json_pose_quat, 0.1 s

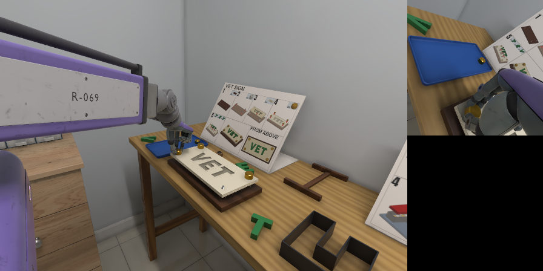R 549 371 66, -1 1 -100, 87 49 -1, 11, tips 16 36 120, 23 58 122, 6 65 123, -8 29 64, -17 31 57. Base. Camera 186 -230 391, 59 73 -36, 78 -62 2
{"arm": {"position": [0.549, 0.371, 0.066], "rotation": [0.008, -0.503, -0.864, -0.001], "gripper": 0.011, "thumb": [0.016, 0.036, 0.120], "index": [0.023, 0.058, 0.122], "middle": [0.006, 0.065, 0.123], "ring": [-0.008, 0.029, 0.064], "little": [-0.017, 0.031, 0.057]}, "base": [0.000, 0.000, 0.000]}

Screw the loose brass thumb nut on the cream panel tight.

{"arm": {"position": [0.549, 0.370, 0.067], "rotation": [0.002, -0.553, -0.833, 0.001], "gripper": 0.008, "thumb": [0.017, 0.035, 0.121], "index": [0.024, 0.060, 0.123], "middle": [0.006, 0.063, 0.123], "ring": [-0.008, 0.029, 0.065], "little": [-0.016, 0.031, 0.057]}}
